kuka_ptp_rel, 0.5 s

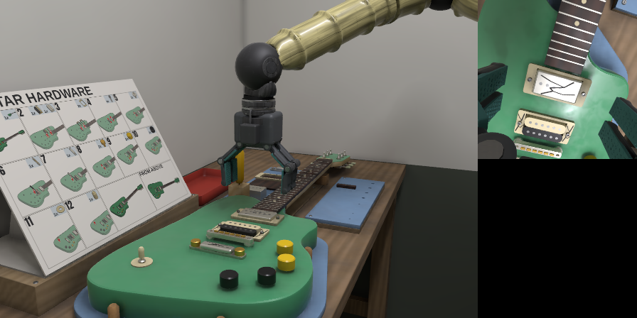R joints 124 46 47 108 -72 -68 -34, 718 -260 109, 0 0 -100, -99 12 0, 112. Torso joints 641. Base. Camera 469 568 379, 32 -92 -24, -94 -33 0

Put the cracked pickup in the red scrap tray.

PTP_REL {A1 -0.35, A2 0.05, A3 -0.01, A4 -0.08, A5 -0.25, A6 0.19, A7 -0.02}
GRIP(112.0)
